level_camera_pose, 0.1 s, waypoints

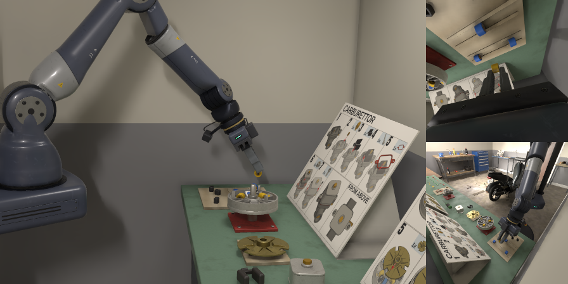R 128 364 1455, 52 85 -2, 4 0 100, 14. Camera 1276, 0 20 98, 100 -2 0
R532591614552585498504500600014

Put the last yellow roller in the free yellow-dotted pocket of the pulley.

R530581598539590480550497587008
